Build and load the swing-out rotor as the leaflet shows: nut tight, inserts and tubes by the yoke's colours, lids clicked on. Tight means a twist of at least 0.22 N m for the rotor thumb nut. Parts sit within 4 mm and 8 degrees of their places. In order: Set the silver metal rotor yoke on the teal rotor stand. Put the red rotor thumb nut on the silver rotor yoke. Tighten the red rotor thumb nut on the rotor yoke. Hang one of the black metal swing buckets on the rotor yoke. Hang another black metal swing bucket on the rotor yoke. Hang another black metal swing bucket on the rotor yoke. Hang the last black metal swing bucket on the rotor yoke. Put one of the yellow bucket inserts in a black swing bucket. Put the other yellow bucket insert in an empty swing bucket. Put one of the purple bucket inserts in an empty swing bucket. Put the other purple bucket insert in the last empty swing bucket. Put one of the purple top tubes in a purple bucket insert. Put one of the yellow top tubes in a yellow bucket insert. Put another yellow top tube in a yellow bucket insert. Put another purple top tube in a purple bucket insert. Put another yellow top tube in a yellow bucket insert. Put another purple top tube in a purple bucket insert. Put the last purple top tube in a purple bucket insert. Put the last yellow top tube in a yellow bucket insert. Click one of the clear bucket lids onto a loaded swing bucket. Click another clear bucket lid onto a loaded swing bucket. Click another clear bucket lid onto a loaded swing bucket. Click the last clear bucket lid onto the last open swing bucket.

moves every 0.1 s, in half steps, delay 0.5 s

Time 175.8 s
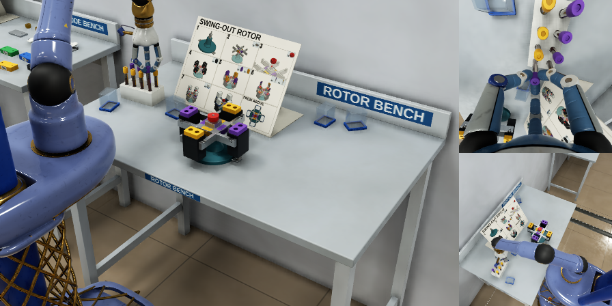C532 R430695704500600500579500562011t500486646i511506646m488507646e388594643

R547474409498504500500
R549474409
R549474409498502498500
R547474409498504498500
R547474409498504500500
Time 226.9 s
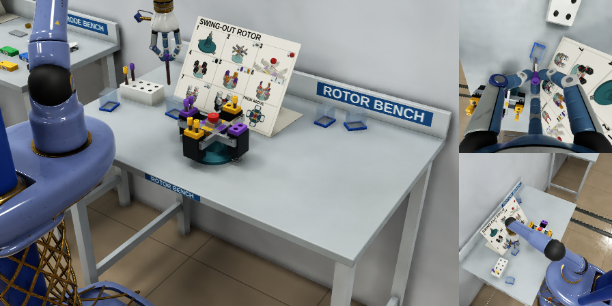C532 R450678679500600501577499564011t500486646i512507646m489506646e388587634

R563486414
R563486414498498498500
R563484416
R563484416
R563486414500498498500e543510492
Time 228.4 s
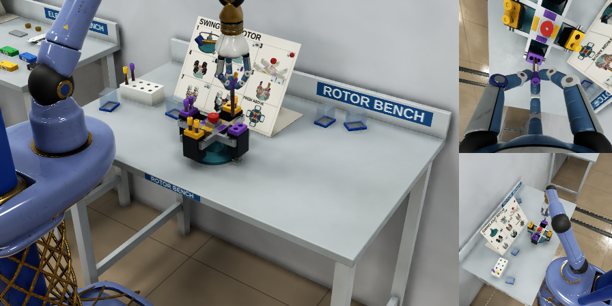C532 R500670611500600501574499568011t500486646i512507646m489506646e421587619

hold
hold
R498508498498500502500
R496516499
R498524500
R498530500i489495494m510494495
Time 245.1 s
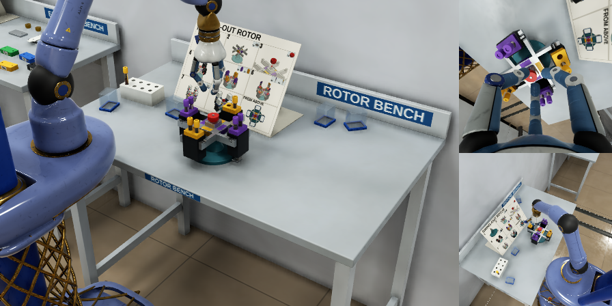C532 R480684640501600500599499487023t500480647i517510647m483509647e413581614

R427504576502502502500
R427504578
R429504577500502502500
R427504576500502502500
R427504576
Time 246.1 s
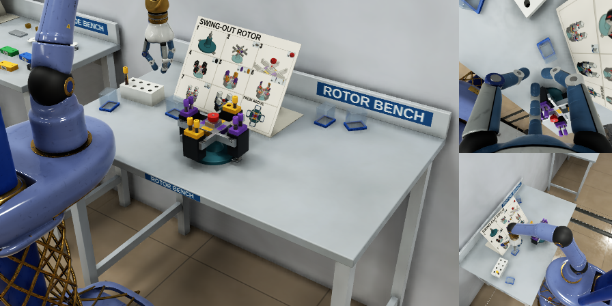C532 R440686683500600499599500483023t500480647i517510647m483509647e398583627

R430504571
R442510562502502502500
R456516549
R474518529
R490518510
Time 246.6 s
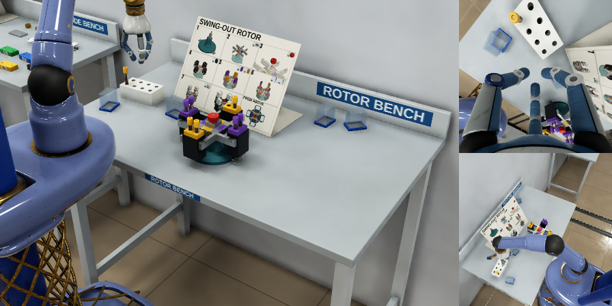C532 R420687704500600499598500481023t500480647i517510647m483509647e391590638

R498510500500500500500
R500502500
hold
hold
hold
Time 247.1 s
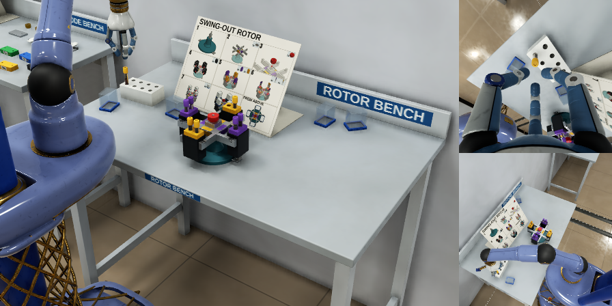C532 R408690717500600500598500480023t500480647i517510647m483509647e387596645

R500508500
R500520500
R500534500
R500544500
R500540502
R500532500
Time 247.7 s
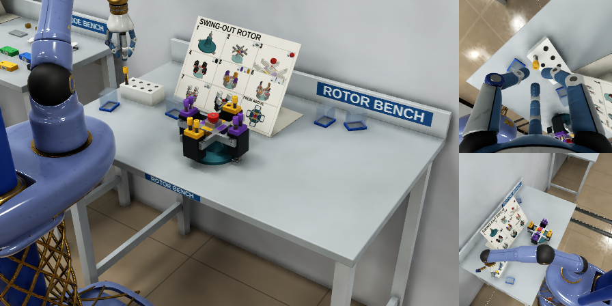C532 R408692717500600500598500480023t500480647i517510647m483509647e387597646

R500524500
R500514500
R500506500
hold
hold
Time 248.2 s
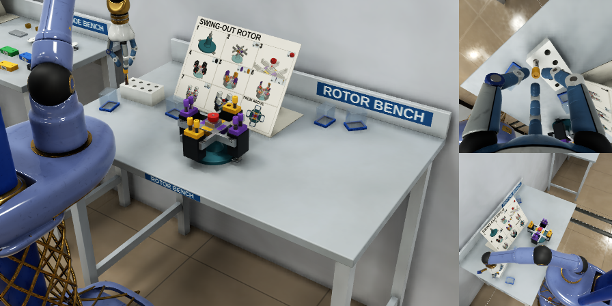C532 R408702718500600499598500480023t500480647i517510647m483509647e387601649

Rt500504500i498498500m503499500
Rt500506500i496497500m505498500
Rt500506500i496497500
Rt500506500i495497500m505497500
Rt500506500i495497500m505497500
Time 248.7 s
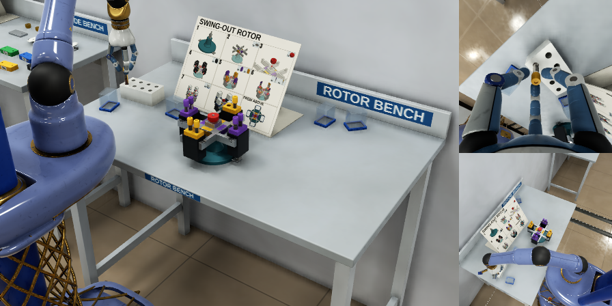C532 R408705718500600500598500480023t500480647i517510647m483509647e387601650

Rt500503498i497498498m503498498
Rt500505496i493496495m507496495
Rt500509495i489494493m511493493
R502498500t500509495m511493493
R502486500
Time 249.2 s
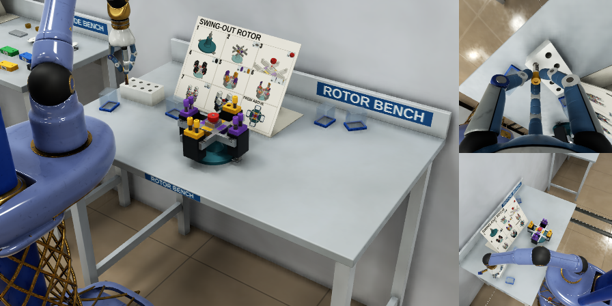C532 R408705718500600500598500480013t500486648i513508647m487508647e387601650

R500472500t500508496
R500450498i489494494m511494494
R502434498
R514430489500502500500
R530434477500504500500
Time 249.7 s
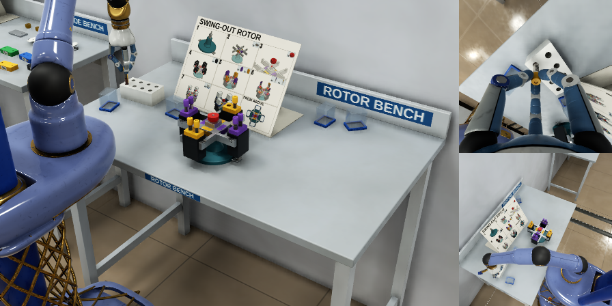C532 R408703718500600500598500480011t500488646i512507646m488507646e388601649

R550448460500506500500
R565466444498510500500
R576476438498510500500
R582480434500510500500
R583480432500510500500
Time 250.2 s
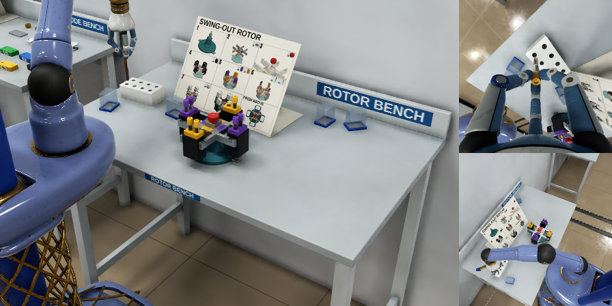C532 R410689716500600500598500479011t500488646i512507646m488507646e388596645

R581482432498510498500
R581482432498512498500
R581482432498512500500
R580482435498510500500
R582482434500510498500
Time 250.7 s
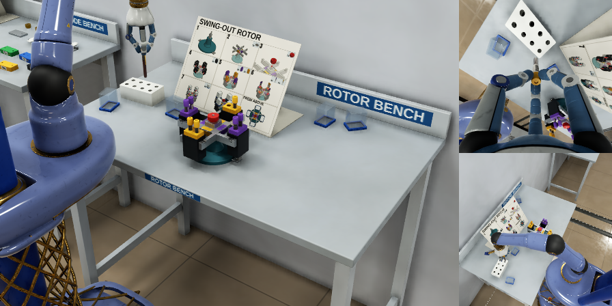C532 R432680698499600501595501470011t500488646i512507646m488507646e395586632

R583482432500510498500
R581482432500510500500
R582482434498512500500
R581482432498512500500
R581482432500510498500
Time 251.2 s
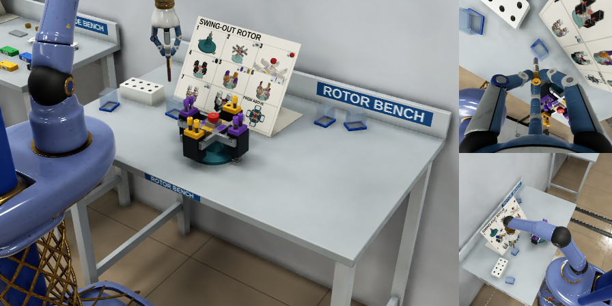C532 R454675680500600500592500460011t500488646i512507646m488507646e402582624

R583482432500510498500
R581488432498512500500
R578496437500512500500
R564512447500510498500
R548524460500510498500
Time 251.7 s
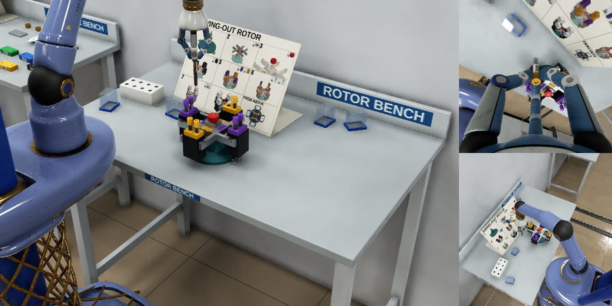C532 R476670661500600500587500451011t500488646i512507646m488507646e410583620

R526526480
R508524492500504498500
R502512498
R500502500
R500500500500500500500
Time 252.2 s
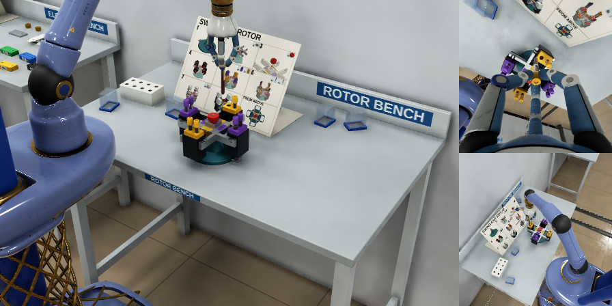C532 R495671645499600500581501442011t500488646i512507646m488507646e421587619

hold
hold
R502508500
R504516501
R502524502
R500530500500500498500
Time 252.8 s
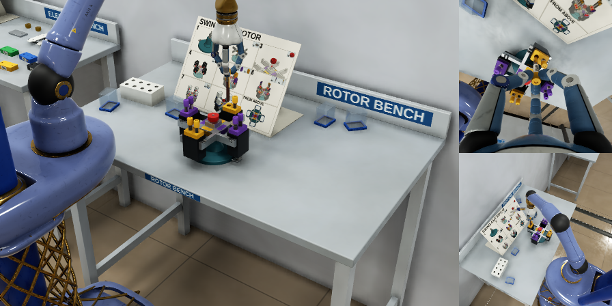C532 R496674644500600500580500440011t500488646i512507646m488507646e422588620

R500536500
R500544500
R500546500
R500544500
R500536500
